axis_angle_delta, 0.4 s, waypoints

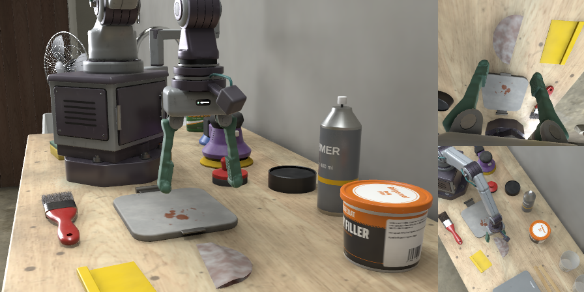R 365 -293 109, 1 0 -100, -75 -66 0, 80. Camera 678 -862 299, -44 87 -22, 89 45 0

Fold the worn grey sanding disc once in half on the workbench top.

done
